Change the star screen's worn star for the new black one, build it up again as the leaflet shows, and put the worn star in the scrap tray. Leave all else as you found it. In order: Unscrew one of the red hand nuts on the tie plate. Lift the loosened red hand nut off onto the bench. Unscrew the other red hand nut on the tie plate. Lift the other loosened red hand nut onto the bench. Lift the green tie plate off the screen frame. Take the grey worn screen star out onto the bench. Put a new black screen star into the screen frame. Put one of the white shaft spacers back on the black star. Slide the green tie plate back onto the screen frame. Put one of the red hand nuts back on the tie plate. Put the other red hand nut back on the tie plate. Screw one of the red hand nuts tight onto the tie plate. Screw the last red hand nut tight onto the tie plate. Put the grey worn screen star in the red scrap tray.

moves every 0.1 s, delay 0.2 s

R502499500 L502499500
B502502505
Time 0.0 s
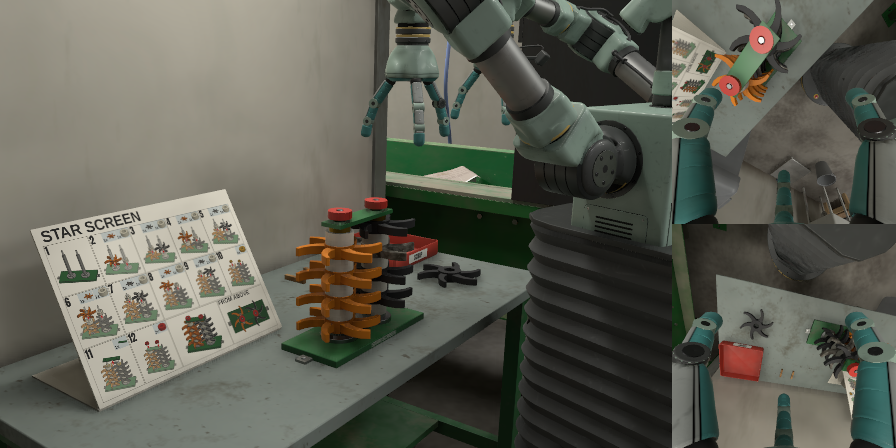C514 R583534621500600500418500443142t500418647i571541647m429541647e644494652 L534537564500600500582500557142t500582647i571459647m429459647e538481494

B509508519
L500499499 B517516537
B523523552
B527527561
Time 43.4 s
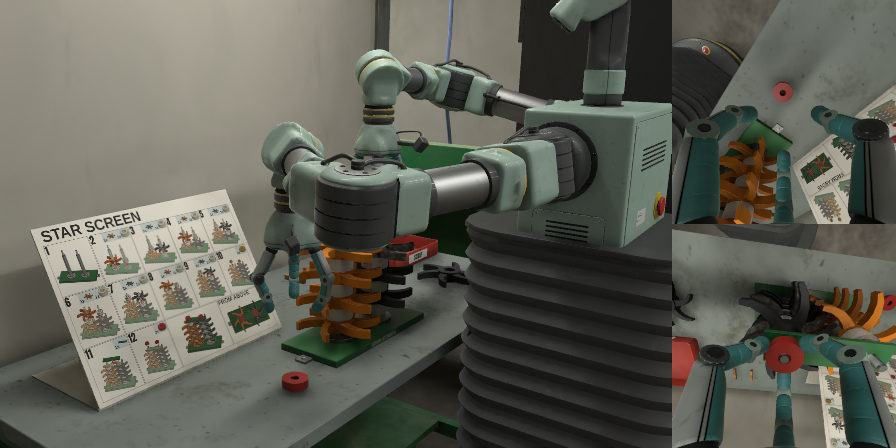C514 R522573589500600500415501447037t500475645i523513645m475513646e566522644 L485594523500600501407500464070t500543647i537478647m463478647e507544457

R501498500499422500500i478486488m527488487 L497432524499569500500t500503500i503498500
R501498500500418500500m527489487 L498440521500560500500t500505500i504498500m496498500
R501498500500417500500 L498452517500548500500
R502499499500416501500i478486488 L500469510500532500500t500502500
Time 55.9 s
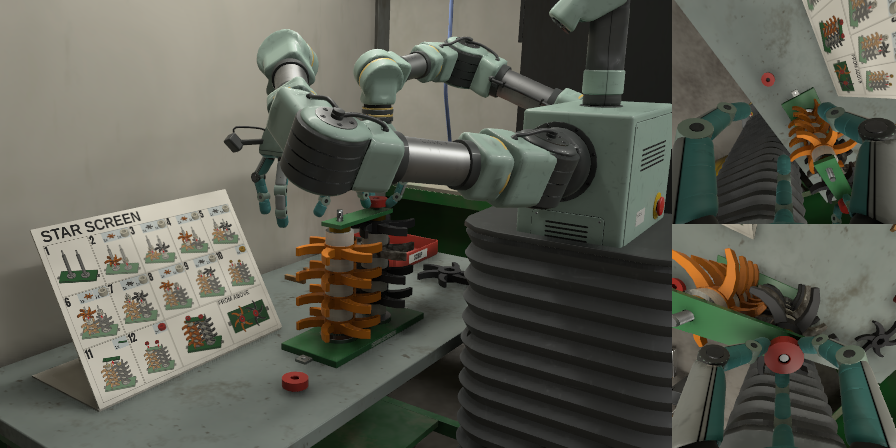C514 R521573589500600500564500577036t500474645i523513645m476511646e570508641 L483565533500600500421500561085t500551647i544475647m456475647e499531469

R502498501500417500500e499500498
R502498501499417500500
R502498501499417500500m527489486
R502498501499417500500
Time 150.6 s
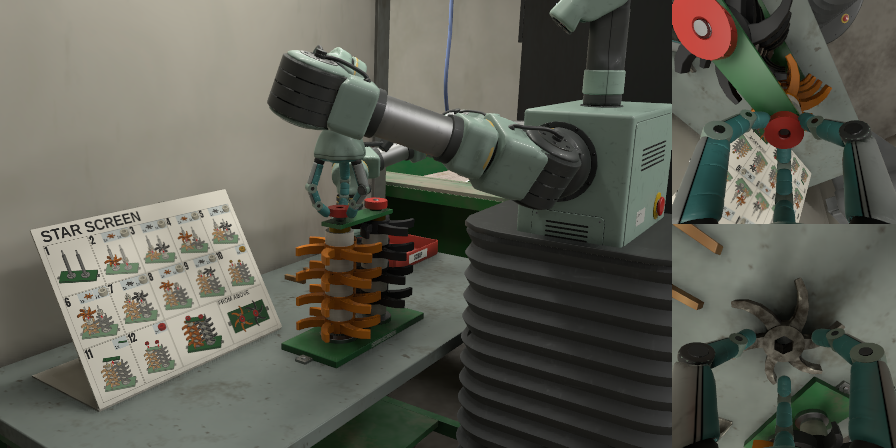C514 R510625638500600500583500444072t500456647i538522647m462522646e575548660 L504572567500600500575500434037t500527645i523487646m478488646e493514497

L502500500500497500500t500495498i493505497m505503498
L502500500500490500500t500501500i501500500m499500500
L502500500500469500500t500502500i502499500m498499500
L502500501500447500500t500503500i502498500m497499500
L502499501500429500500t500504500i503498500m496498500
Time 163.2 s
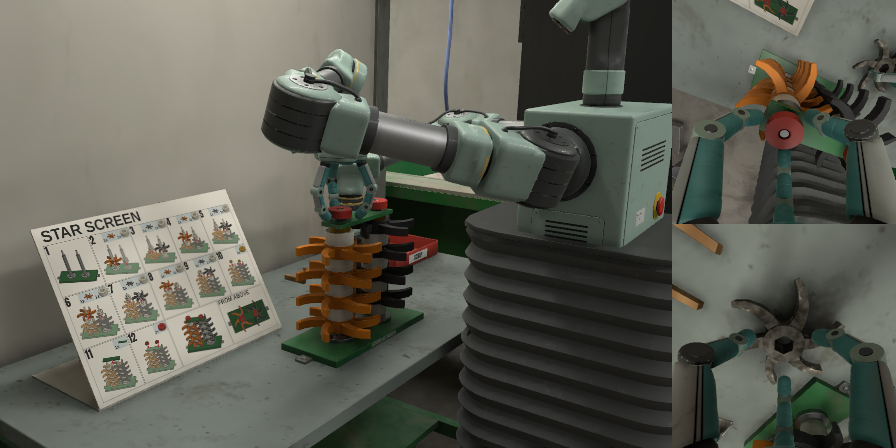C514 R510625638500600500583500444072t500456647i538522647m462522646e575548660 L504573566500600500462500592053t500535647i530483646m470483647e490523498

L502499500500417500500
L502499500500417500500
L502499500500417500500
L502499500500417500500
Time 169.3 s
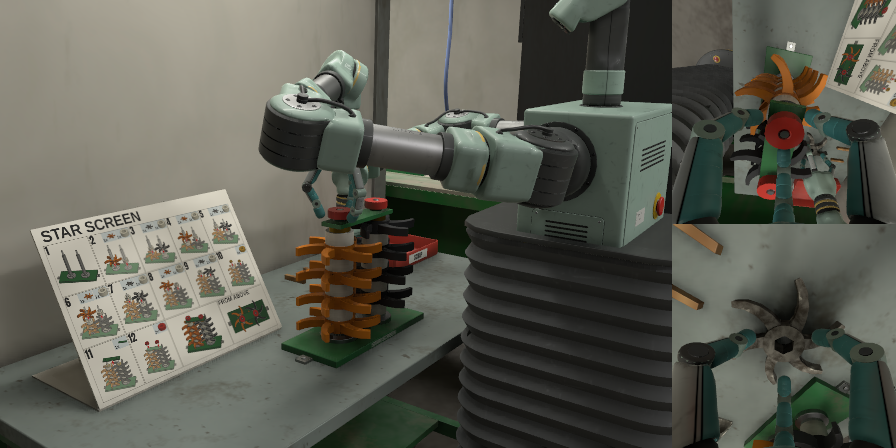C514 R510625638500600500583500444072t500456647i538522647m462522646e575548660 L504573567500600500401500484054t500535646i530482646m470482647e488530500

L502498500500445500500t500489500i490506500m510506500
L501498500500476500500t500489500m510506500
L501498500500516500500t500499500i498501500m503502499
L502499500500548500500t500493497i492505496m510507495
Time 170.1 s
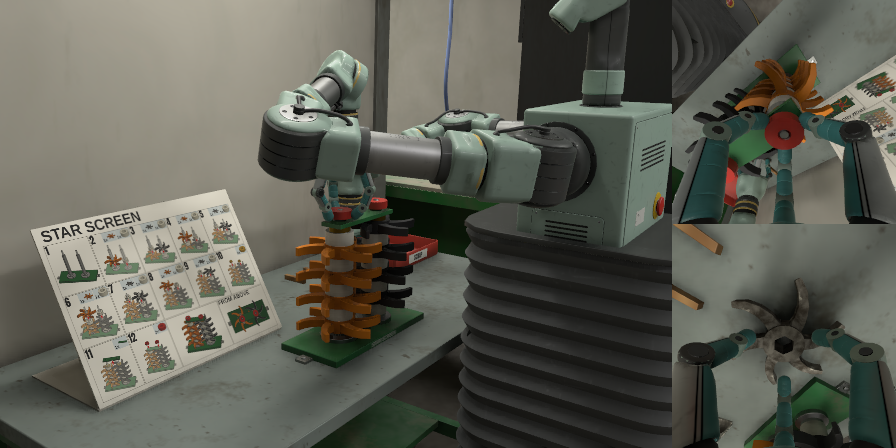C514 R510625638500600500583500444072t500456647i538522647m462522646e575548660 L504573567500600500416500446037t500527646i522486645m477488646e488531500

L502498500500583500500t500481491i478516487m525512487
L502498500500583500500
L502498500500583500500
L502498500500583500500
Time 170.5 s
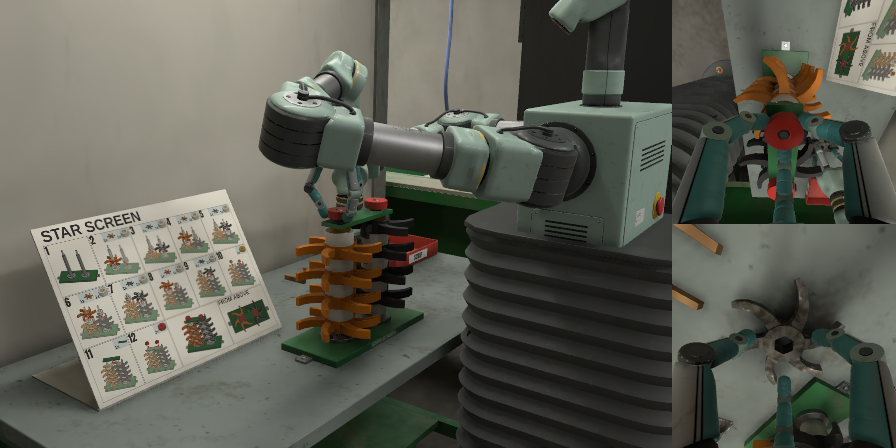C514 R510625638500600500583500444072t500456647i538522647m462522646e575548660 L504573567500600500402500521036t500527646i522486645m478488645e489527500

L502498500500584500500
L502498500500584500500
L502498500500584500500
L502498500501583500500
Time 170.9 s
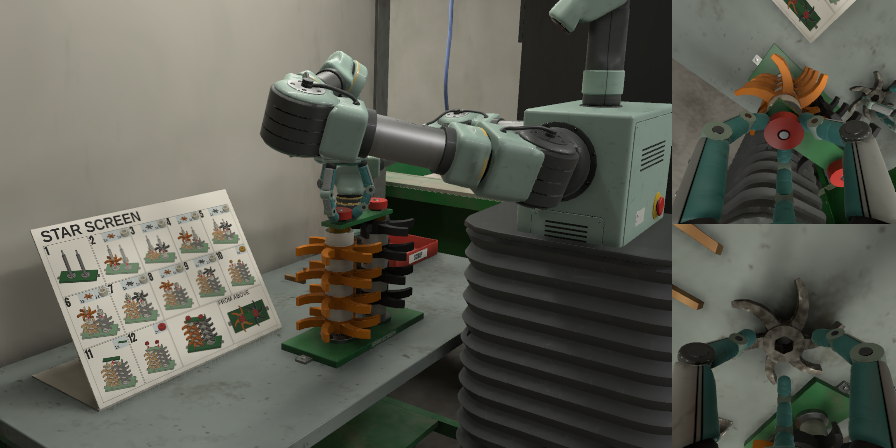C514 R510625638500600500583500444072t500456647i538522647m462522646e575548660 L504573567500600500455500589036t500527645i522486645m478488645e490523499

L502498500501583500500
L502498500500583500500
L502497500500583500500
L502497501500584500500i478517487m524512487
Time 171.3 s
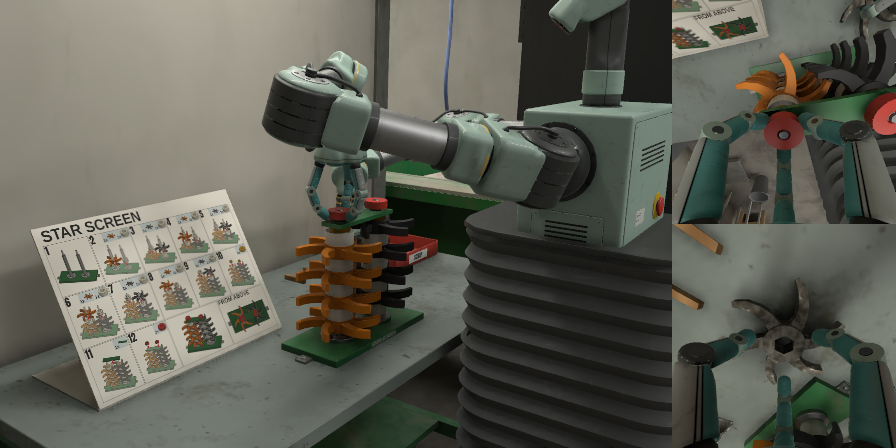C514 R510625638500600500583500444072t500456647i538522647m462522646e575548660 L504574566500600500542500591036t500527645i523486645m478488645e491520498

L502497501500584500500
L502498501500584500500
L503498501500583500500
L503498501500579500500
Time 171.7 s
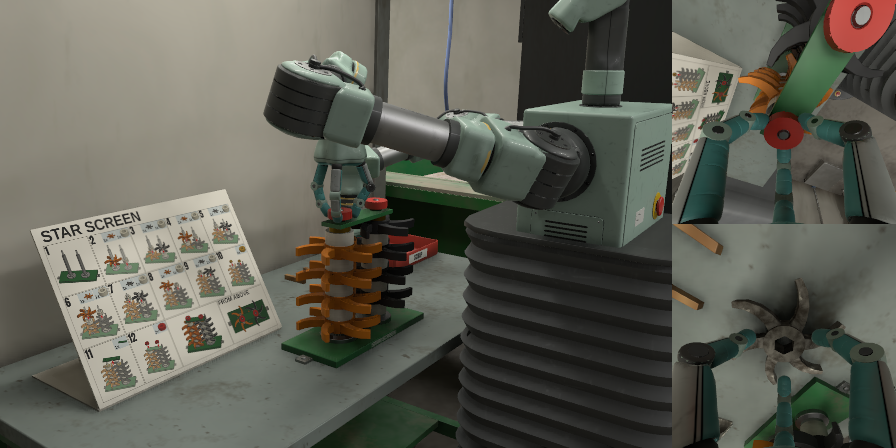C514 R510625638500600500583499444072t500456647i538522647m462522646e575548660 L504574566500600500597500524036t500527645i523486645m478487645e492517498

L503498501500558500500
L503497500500535500500
L503497500
hold
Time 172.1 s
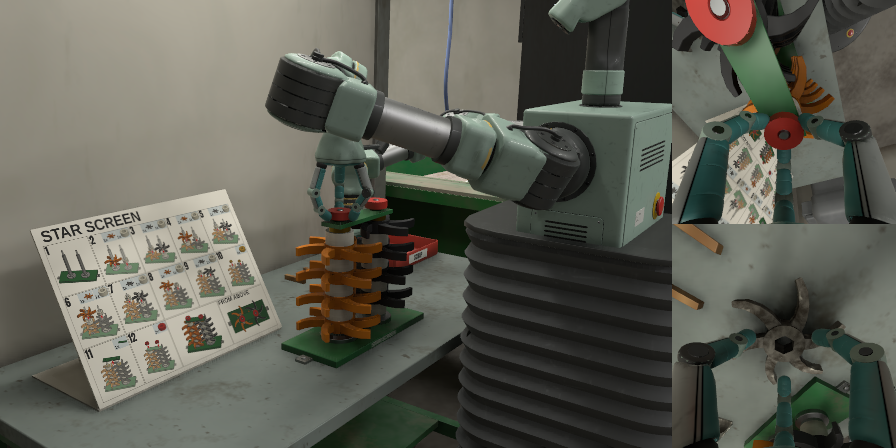C514 R510625638500600500583499444072t500456647i538522647m462522646e575548660 L504574567500600500583500444036t500527645i522486645m478487645e493515497

hold
hold
R502505500 L503497500500496500500t500486494i483513491m519508491
R503511500 L503497500500489500500t500495499i494505498m507503498
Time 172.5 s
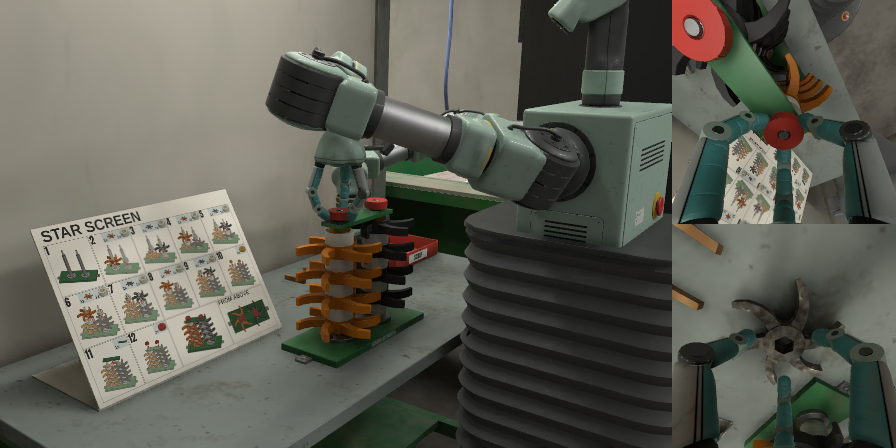C514 R510625638500600500583499444072t500456647i538522647m462522646e575548660 L504574567500600500574500433036t500527645i522486645m478487645e493515497

R503516500 L503498500500469500500t500501500i501500500m499500500
R503516500t500504500i496498500m503498500 L503498501500448500500t500502500i501499500m498500500
R502512501t500512500i490494500m510494500 L502498501500432500500t500503500i502499500m497499500
R502509500t500512500i489494500m510494500 L502498500500424500500t500504500i503498500m497500500
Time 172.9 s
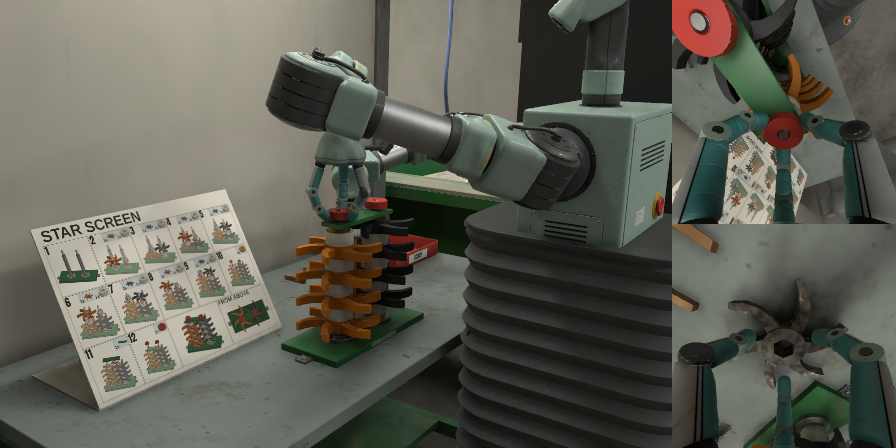C514 R510629638500600500583499444072t500456647i538522647m462522646e575551660 L504573567500600500584500446040t500528646i524486646m477486646e492515497

Rt500513500i489494500m510494500 L502499500500422500500t500504500i504497500m495499499e497507501
Rt500503499i496498499m504498499 L501499500500421500500t500504501i504498501m496498500
Rt500511496i487492495m513493495 L501499500500421500500
R502499500t500519492i477486489m523487490 L501499500500421500500t500502501i502499501
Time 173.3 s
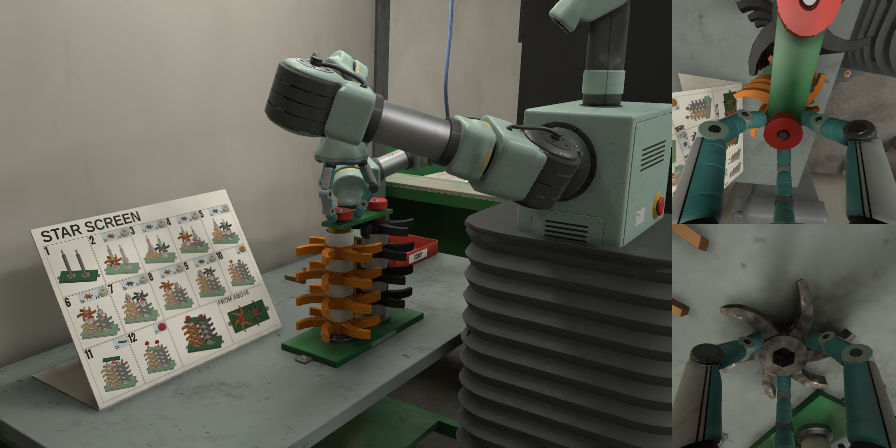C514 R510632638500600500583500444052t500466647i529517647m470517647e575552660 L504573567500600500597500523048t500532646i527483646m472484646e492517498

R502486500t500522491i475485487m525486488 L502498500500421500500
R502469500t500521492 L502499500500420500500i501500500
R501448500 L502499500500420500500
R501433500 L502499500500425501500t500495500i496503500m503502501
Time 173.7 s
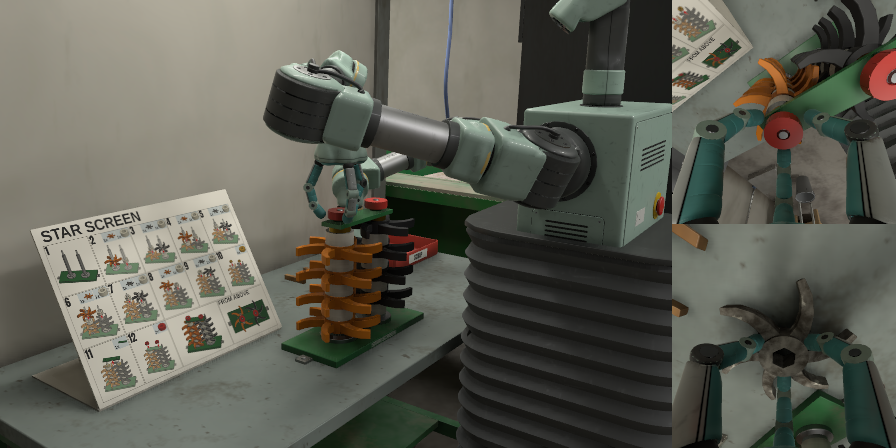C514 R510631638501600500583499444050t500467646i528516646m471517646e575550660 L504573567500600500547500588053t500534647i529483647m470483646e491520498

R502426500 L502499500500448500500t500488500i490506500m510506501
R503425500 L502498500500478500500t500494500i495503500m505503500
R503434502 L502498500500516500500t500493498i491505497m509505497
R504447507 L502499500500546500500t500487494i481510491m516509492
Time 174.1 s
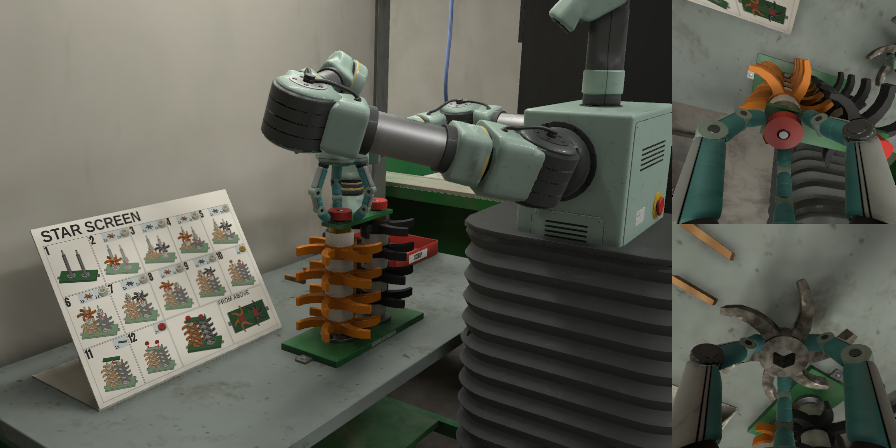C514 R510614638500600500583500444049t500467646i528516646m471517646e576540661 L504573567500600500480500598045t500530647i527485647m473484647e490523498

R509469521 L502499500500566501500t500479490i473516484m524514486
R515489537 L502498500500575500500t500482492i477515487m522511489
R521504553 L502498500500578501500t500486494i483513491m517507492
R524513562 L502497500500579500500
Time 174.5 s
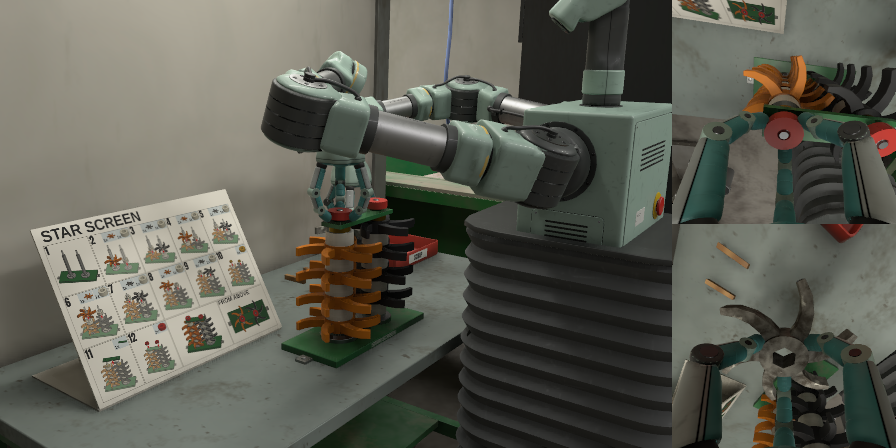C514 R511597640500600500583500444049t500467646i528516646m471517646e578529662 L504574566500600500511500599037t500526646i523485646m477489646e490522498

R526516567 L502497500500579500500i484514491
R526518568 L502497500500580500500
R526517569 L502498500500580500500t500485494i482516490m519507492
R526517569 L502497500500580500500t500483493i480517489m522508490
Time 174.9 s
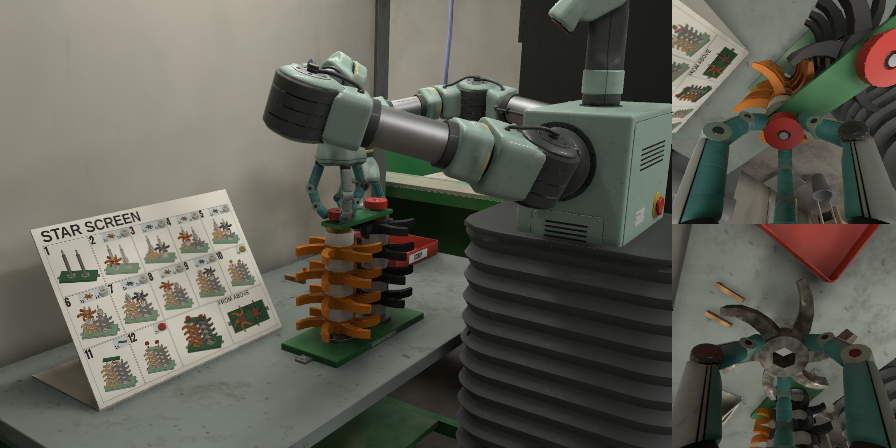C514 R518600661500600500583499444049t500467646i528516646m471517646e589531672 L504574566500600500587500550037t500526646i523485646m477488646e491518497

R526518569 L502498500500580500500t500481492i478519487m525510488
R526518569 L502498500500576500500t500480491i477520485m526510487
R526518569 L502498500500556500500
R526517567 L502497500500533500500
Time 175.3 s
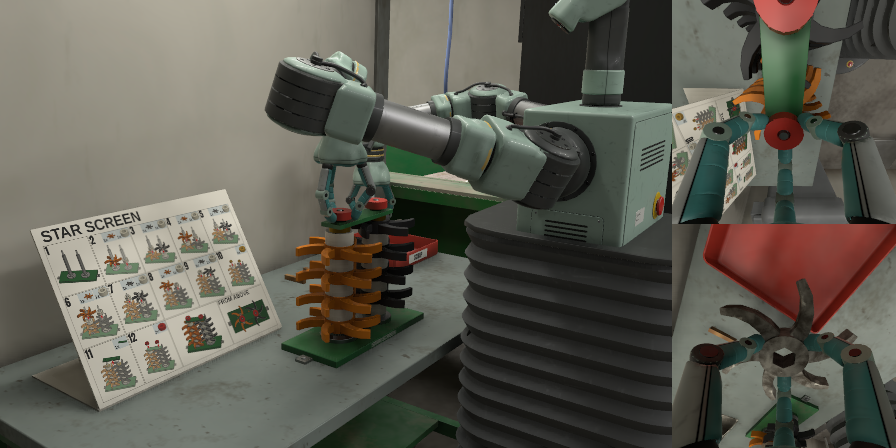C514 R526606682500600499583499444049t500467646i528516646m471517646e597535678 L504574567500600500594500467037t500526646i522485646m477488646e492516497

R523515560
R519512549
R513508531 Li478521485m527509487
R508503516
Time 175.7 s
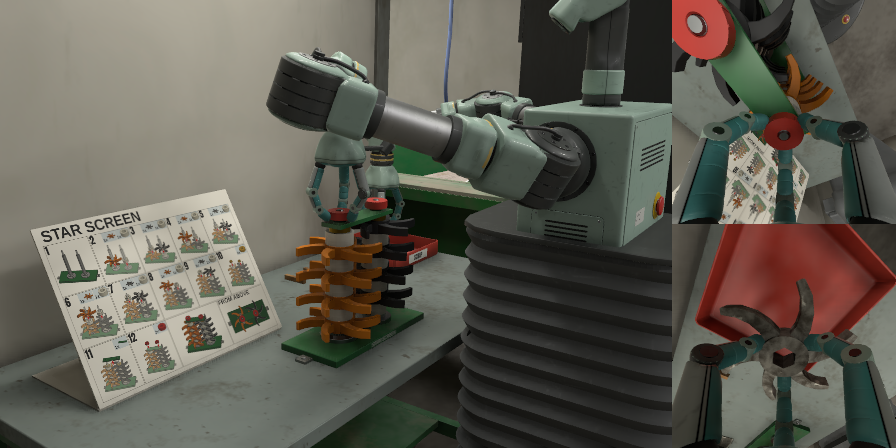C514 R534612702500600499583499444049t500467646i528516646m471517646e600540680 L504574567500600500576500435037t500526646i522485646m477489646e493515497

hold
R503499501i477484488m523485489
Li478522485m527508487
hold
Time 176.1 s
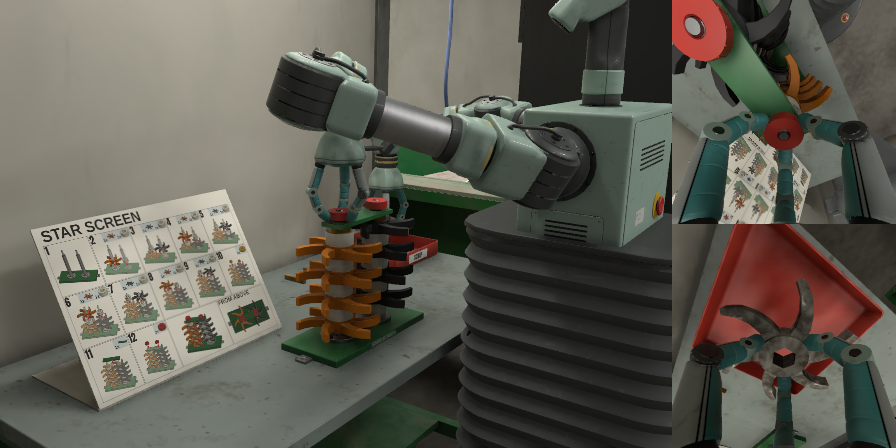C514 R536614708500600499583499444049t500467646i528516646m471517646e600541680 L504574567500600500575500434037t500526646i522485646m477489646e493515497

hold
hold
hold
R502498498 Li478522485m527507487
hold
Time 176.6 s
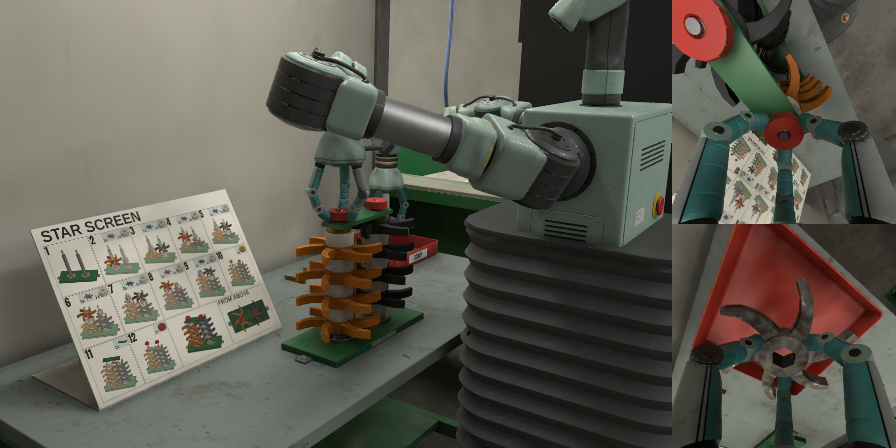C514 R536614709500600500583499444049t500467646i528516646m471517646e600541681 L504574567500600500575500434037t500526646i523486646m477488646e493515497

hold
hold
R502512500 L503498500501498500500t500485493i482517489m521506491
R503527500 L503498500501491500500t500495498i494506497m507502498
R503540500 L502497500500470500500t500501500i501500500m499500500
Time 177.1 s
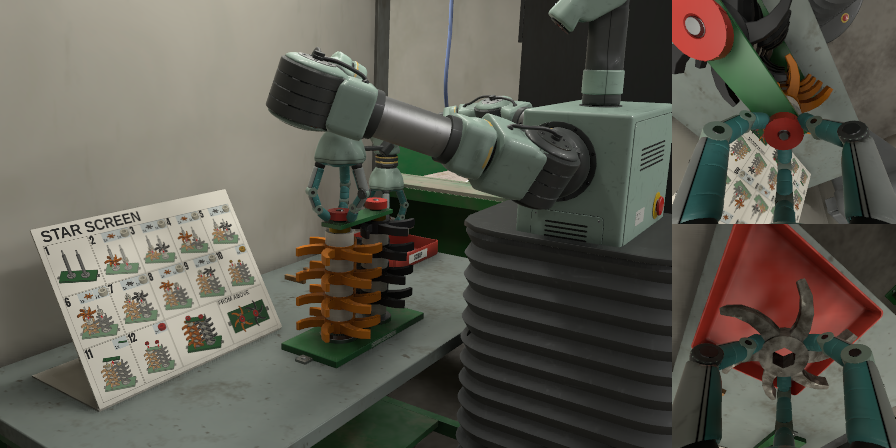C514 R536614708500600500583500444049t500467646i528516646m471517646e600541681 L504574567500600500575500434037t500526646i523486646m477488646e493515497

R503543500 L502497500500447500500t500502500i502499500m498499500
R503537500 L502498500500430500500t500503500i502499500m497499500e498505504
R502528499t500515495i482488492m518489493 L502499500500421500500t500504500i503498500m497499500
R501517498t500505498i494496498m506496498 L502499499500418500500t500506500i504497500m495498500
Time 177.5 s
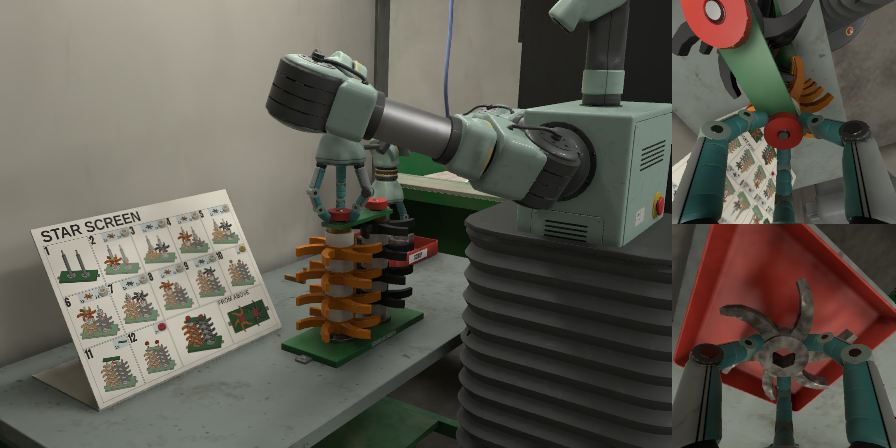C514 R536624709501600500583499444049t500467646i528516646m471517646e599548680 L504573566500600500589500455041t500528646i525486646m476486646e492516497

R501508498t500499500i501500500m499500500 L501499499500417500500i504498500
Rt500498500i502501500m498501500 L501499499500417500500
Rt500497500i502501500m497501500 L501500500500422500500t500496500i497502500m504502500
Rt500496500i503502500m497502500 L501499500500445500500t500489500i490506500m510505500
